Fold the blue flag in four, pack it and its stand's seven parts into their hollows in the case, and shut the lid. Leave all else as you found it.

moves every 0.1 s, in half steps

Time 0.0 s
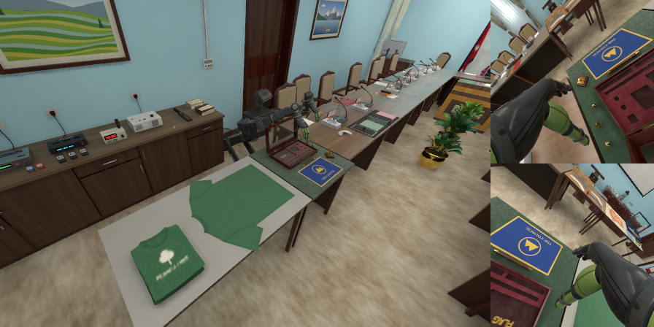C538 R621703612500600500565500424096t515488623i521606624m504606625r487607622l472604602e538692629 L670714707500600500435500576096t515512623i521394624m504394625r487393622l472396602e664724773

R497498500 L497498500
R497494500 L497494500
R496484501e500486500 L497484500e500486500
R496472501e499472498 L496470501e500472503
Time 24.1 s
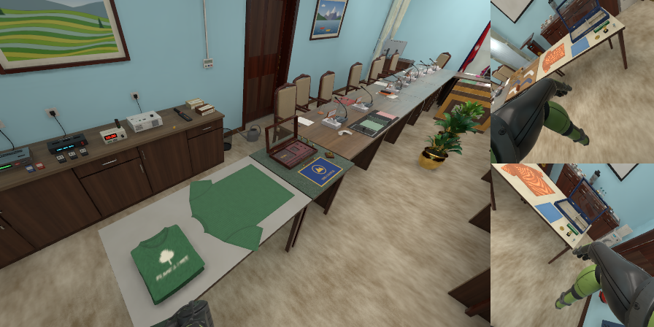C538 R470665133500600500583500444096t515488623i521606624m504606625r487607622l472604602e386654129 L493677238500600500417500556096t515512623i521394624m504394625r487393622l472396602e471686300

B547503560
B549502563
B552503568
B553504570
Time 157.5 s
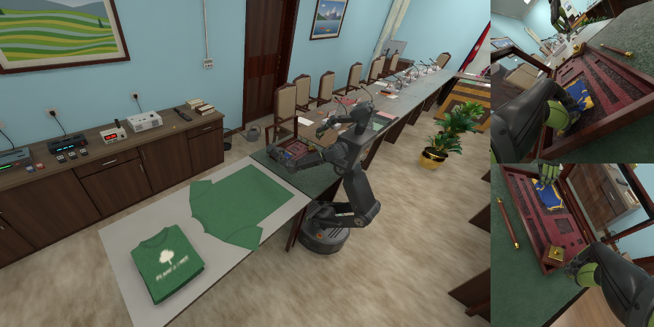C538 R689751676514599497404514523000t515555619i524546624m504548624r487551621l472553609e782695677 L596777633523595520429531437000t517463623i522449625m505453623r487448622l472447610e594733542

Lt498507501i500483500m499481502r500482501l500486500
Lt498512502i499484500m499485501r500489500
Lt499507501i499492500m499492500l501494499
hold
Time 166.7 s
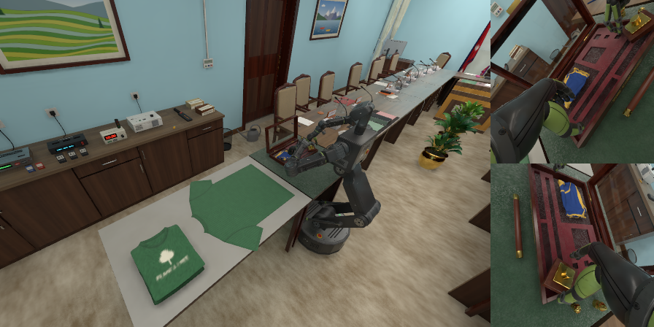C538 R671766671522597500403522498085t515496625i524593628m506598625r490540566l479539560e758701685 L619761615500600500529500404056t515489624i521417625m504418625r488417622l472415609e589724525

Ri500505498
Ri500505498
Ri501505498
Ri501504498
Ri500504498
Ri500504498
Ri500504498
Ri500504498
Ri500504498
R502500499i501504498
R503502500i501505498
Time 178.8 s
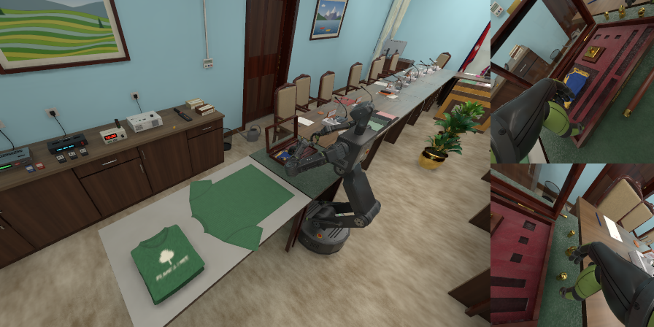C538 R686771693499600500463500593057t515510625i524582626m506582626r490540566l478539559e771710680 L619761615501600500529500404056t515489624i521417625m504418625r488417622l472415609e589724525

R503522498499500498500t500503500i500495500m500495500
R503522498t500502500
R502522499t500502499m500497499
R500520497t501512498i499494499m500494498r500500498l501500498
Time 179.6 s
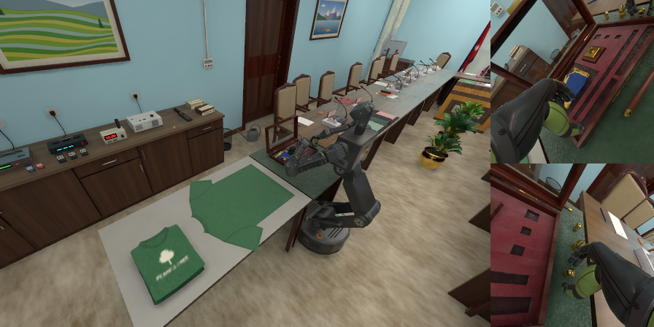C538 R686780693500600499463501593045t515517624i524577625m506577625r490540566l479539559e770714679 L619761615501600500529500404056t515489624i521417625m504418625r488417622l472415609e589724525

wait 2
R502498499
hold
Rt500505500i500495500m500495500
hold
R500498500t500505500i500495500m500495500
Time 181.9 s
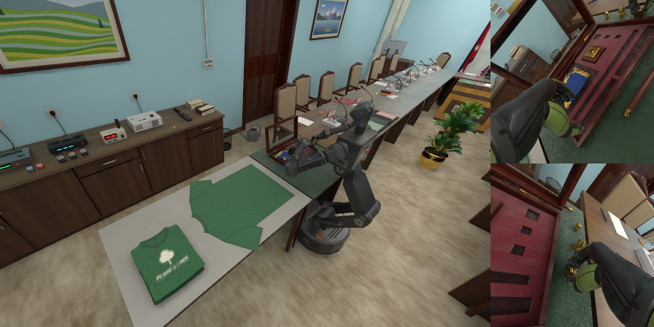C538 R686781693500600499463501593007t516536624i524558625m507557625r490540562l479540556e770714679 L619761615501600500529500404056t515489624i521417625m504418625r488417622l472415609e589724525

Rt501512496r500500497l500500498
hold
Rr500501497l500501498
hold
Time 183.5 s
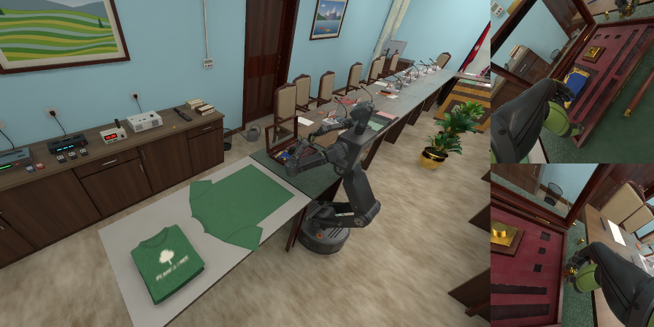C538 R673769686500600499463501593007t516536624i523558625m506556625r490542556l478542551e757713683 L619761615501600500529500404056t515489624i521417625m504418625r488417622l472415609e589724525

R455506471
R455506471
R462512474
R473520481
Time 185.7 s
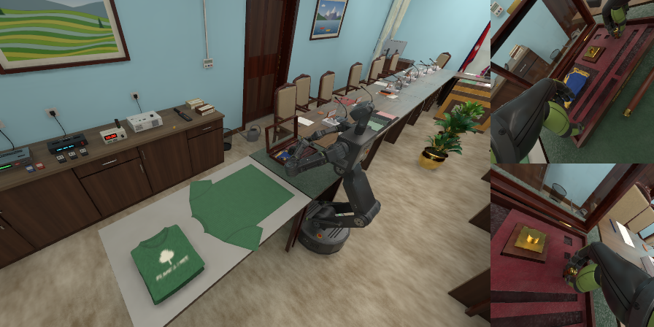C538 R661777679500600500463501593007t515536624i523558625m506556625r490543556l478542551e743720681 L619761615501600500529500404056t515489624i521417625m504418625r488417622l472415609e589724524

R502506499
R502504499
R502502499
hold
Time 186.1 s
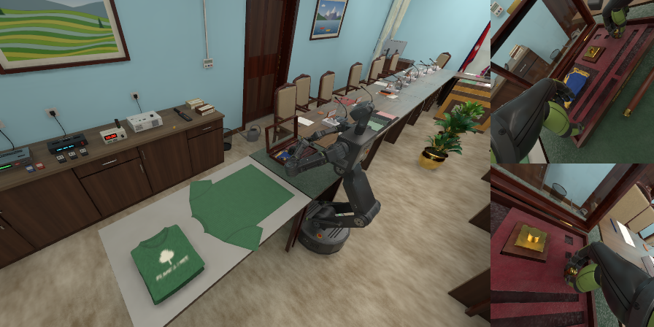C538 R661778679500600500463500593007t515536624i523558625m506556625r490543556l478542551e743720681 L619761615501600500529500404056t515489624i521417625m504418625r488417622l472415609e589724524

hold
Rt500506499i499496499m500497499
Rt500499500i500499500m500499500
Rt500498500i500502500m500502500
Rt500496500i500504500m500504500
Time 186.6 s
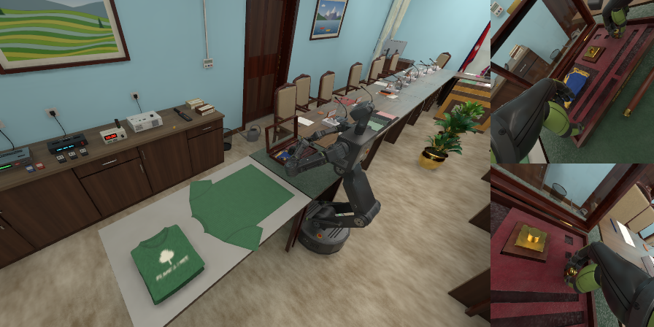C538 R661778679500600500463501593010t515533624i524559625m506558625r490543556l478542551e743720681 L619761615501600500529500404056t515489624i521417625m504418625r488417622l472415609e589724524

R502500499t500490500i500511500m500514500r500499502l500499501
Rt500483500i500517500m500520500r500497503l501497503
Rt500482500i500517500m500519499r500498506l501498505
Ri500513500m501513499r500499504
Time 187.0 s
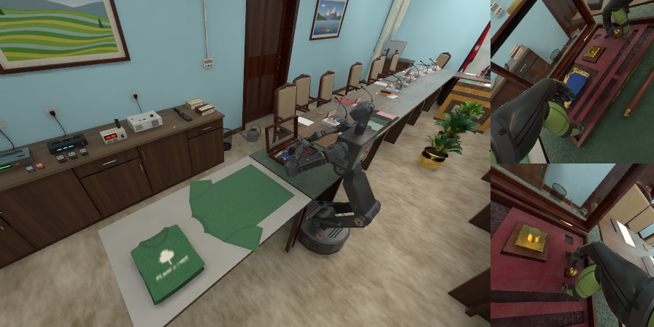C538 R661778679500600500463500593047t515516624i523577625m506579625r490540560l479539555e743720681 L619761615501600500529500404056t515489624i521417625m504418625r488417622l472415609e589724524

Rt500499500i500508499m501504499l500500502
Rt500504501i500504500m500496501r500500502l500500502
Rt500505500i500501500m500493501
Ri500497501m500496501r500500504l500500503
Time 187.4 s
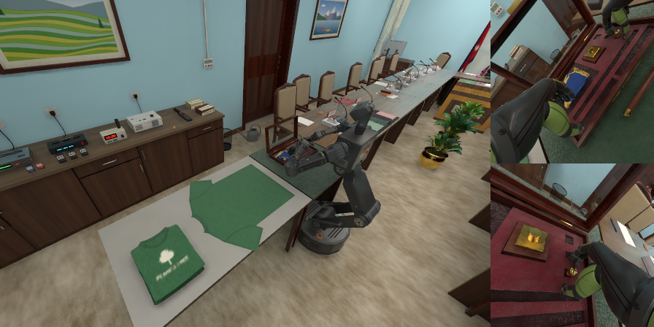C538 R661778679500600499463501593047t515517624i523582625m506576625r490540563l478539557e743720681 L619761615501600500529500404056t515489624i521417625m504418625r488417622l472415609e589724524

Ri500496501m500497500
Ri500495500
Ri500495500
Ri500495500
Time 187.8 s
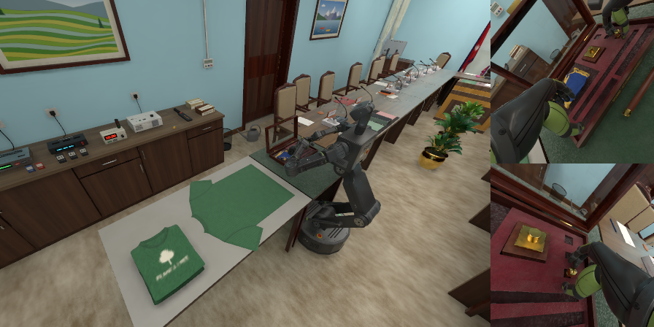C538 R661778679500600500463500593041t515519624i523577625m506574625r490540566l478539559e743720681 L619761615501600500529500404056t515489624i521417625m504418625r488417622l472415609e589724524

Rt501512498i500495499m500494498r500500499l501500499
Rt502525494i499488498m500488497r500500497l501500497
Rt502525493i499488498m499488497
Rt499488502i501503501m500506502r500500502l500500502
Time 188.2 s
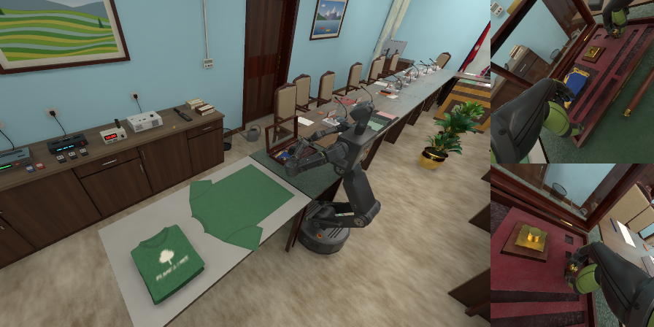C538 R661779679500600500463501593011t517540620i523567624m506564623r490540563l479539557e743721681 L619761615501600500529500404056t515489624i521417625m504418625r488417622l472415609e589724524

Rt498477505i501508502m500511503r500500502l500500502
Rt498478504i501509502m501511502r500500502l500500502
Rt500493501i501507501m500503501l500500501
Rt500501500m500501500
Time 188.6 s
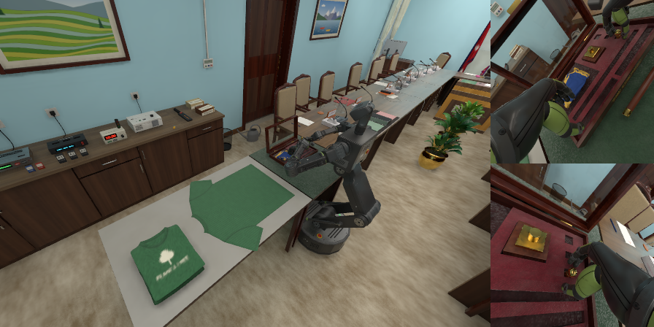C538 R661778679500600500463500593043t515517624i524575626m506575625r490540566l479539559e743720681 L619761615501600500529500404056t515489624i521417625m504418625r488417622l472415609e589724524

Rm500499500
R502500499
R503498498i500502500
R502494496
hold
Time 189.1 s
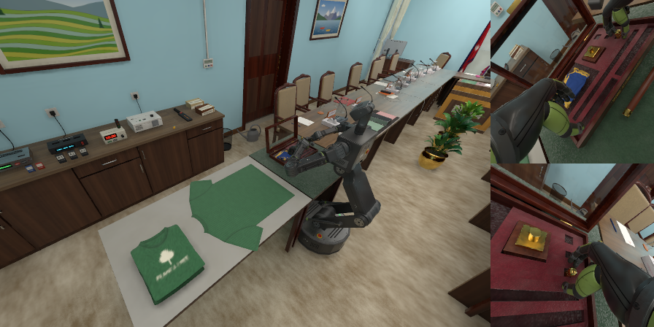C538 R661778679500600500463501593041t515520624i524577626m506574625r490540566l479539560e743720681 L619761615501600500529500404056t515489624i521417625m504418625r488417622l472415609e589724524

R502494499i499498500
Ri499497500
R502496499
hold
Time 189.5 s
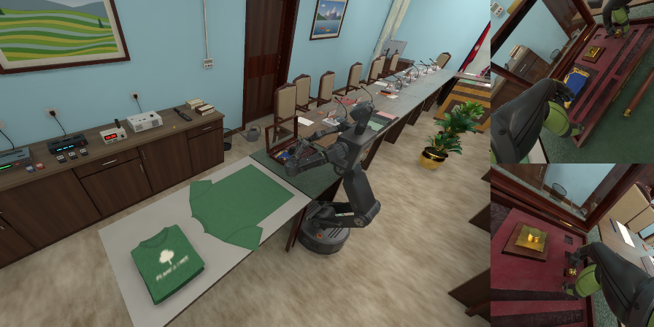C538 R661778679500600500463501593040t515520624i523574626m506574625r490540566l479539560e743720681 L619761615501600500529500404056t515489624i521417625m504418625r488417622l472415609e589724524

hold
R502492499t500498500i500502500m500502500
R502482499t500497500i500503500m500503500
R503468500
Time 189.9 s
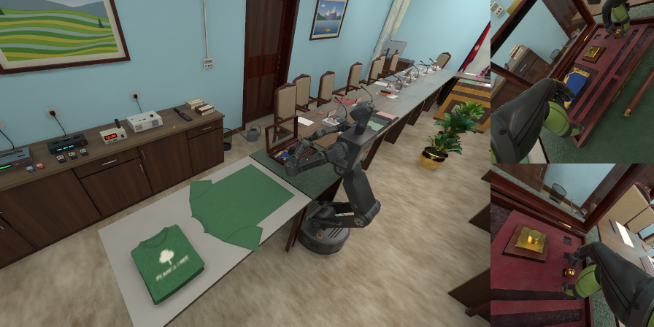C538 R661775678500600499463501593044t515518624i523577626m506576625r490540566l479539560e743720682 L619761615501600500529500404056t515489624i521417625m504418625r488417622l472415609e589724524

R504458505502502499500
R503458520500510500500
R503466533500516500500
R504476545500522500500
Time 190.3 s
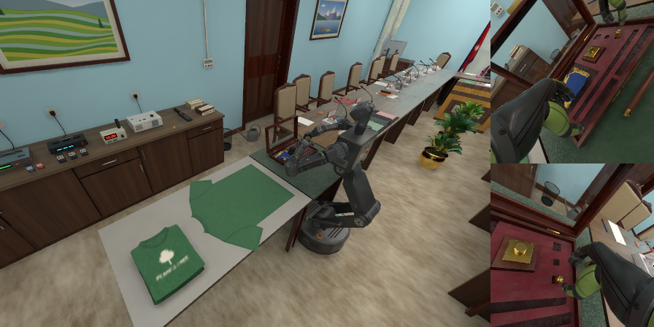C538 R662767684500600500472500596045t515517624i523577626m506577625r490540566l479539560e743716683 L619761615501600500529500404056t515489624i521417625m504418625r488417622l472415609e589724524

R503486550500526500500
R501490554500526500500
R502490559502526499500
R502492559503524500500
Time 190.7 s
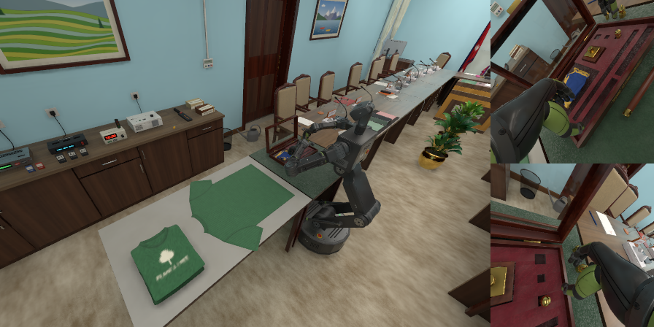C538 R662766697501600500491500600045t515517624i523577626m506577625r490540566l479539560e741714683 L619761615501600500529500404056t515489624i521417625m504418625r488417622l472415609e589724524

R502494559501518502500
R504498560500510500500
R506502561
R505504559
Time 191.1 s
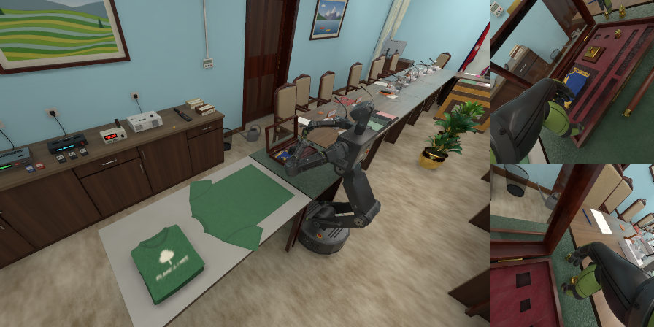C538 R663766710501600499498501600045t515517624i523577626m506577625r490540566l479539560e740713684 L619761615501600500529500404056t515489624i521417625m504418625r488417622l472415609e589724524

R505504559
R508508560
R508516557
R507526548
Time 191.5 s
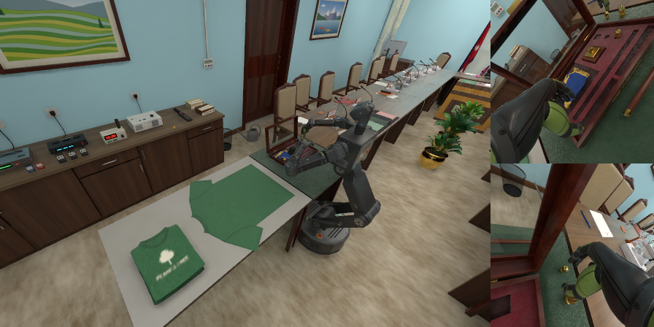C538 R664769723501600499498501600045t515517624i523577626m506577625r490540566l479539560e740712684 L619761615501600500529500404056t515489624i521417625m504418625r488417622l472415609e589724524

R505536539
R504542525
R502540509
R502532499
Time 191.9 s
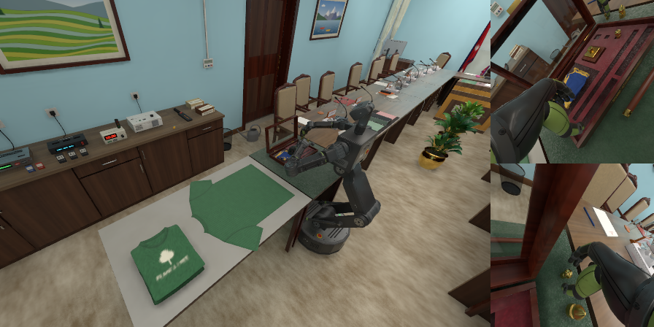C538 R664778728501600499497501600045t515517624i523577626m506577625r490540566l479539560e739716683 L619761615501600500529500404056t515489624i521417625m504418625r488417622l472415609e589724524

R502518499
R502506499
hold
hold
Rt500506500i500495500m500495500
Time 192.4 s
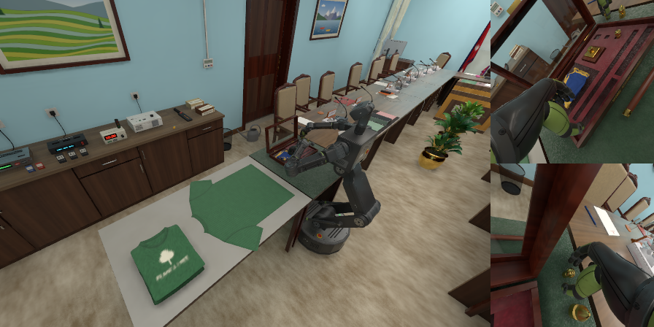C538 R665780728501600500497500600045t515517624i523577626m506577625r490540566l479539560e738717682 L619761615501600500529500404056t515489624i521417625m504418625r488417622l472415609e589724524

R500498497
Rt500505500i500494500m500495500
Rt500504500i500494500m500495500
Rt500504500i500494500m500495500
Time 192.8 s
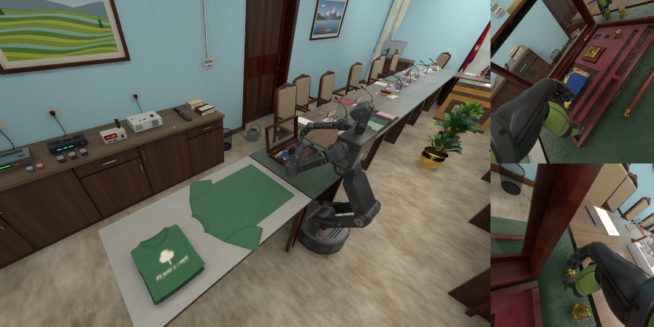C538 R664780727501600500497500600030t515524624i523569626m506570625r490540566l479539560e738717682 L619761615501600500529500404056t515489624i521417625m504418625r488417622l472415609e589724524

Rt500504500i500494500m500495500
Rt500504500i500494500m500495500
Rt500504500i500494500m500495500
Rt500505500i500494500m500495500
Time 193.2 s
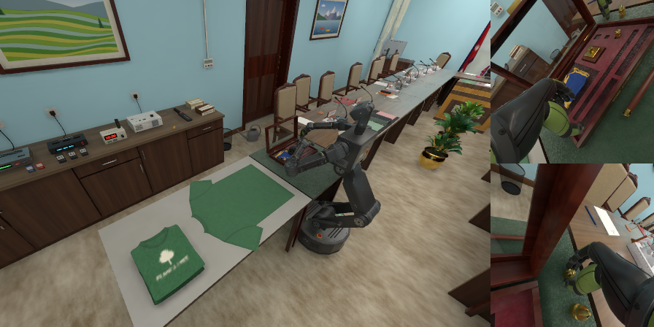C538 R664780727501600500497500600019t515529624i523561626m506563625r490540566l479539560e738717682 L619761615501600500529500404056t515489624i521417625m504418625r488417622l472415609e589724524

Rt500505500i500494500m500495500
Rt500505500m500495500
Rt500500499i500499499m500495500
R502500499t500505499i500496499m500499499
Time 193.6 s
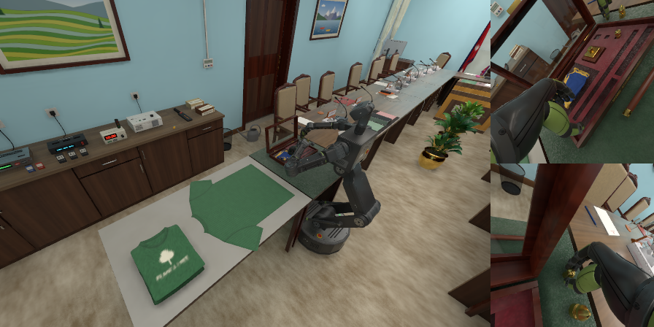C538 R664780727501600500497500600014t515529625i524559626m506559626r490540566l479539560e738717682 L619761615501600500529500404056t515489624i521417625m504418625r488417622l472415609e589724524

Rt501511497i499493498m500497498r500500498l500500498
Rt501513497i499493498r500500497l501500497
Rm500496498
Ri498493498m499495498r500500497l501501497
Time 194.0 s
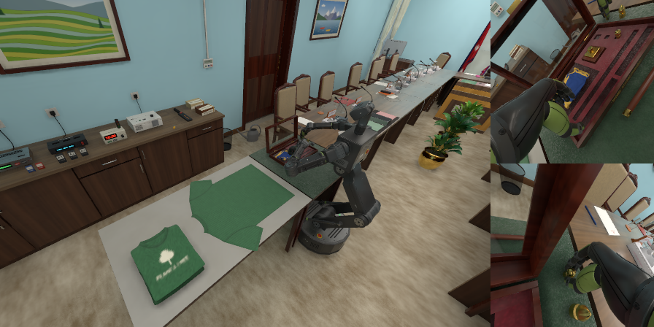C538 R664780727501600500497500600011t514532624i524557626m507559625r490540563l479539557e738717682 L619761615501600500529500404056t515489624i521417625m504418625r488417622l472415609e589724524

R499496498t502512497r500500497
Rr500500497l500500498
Ri499493497m500495498r500500497l500500498
R500498497i499492497l500500498
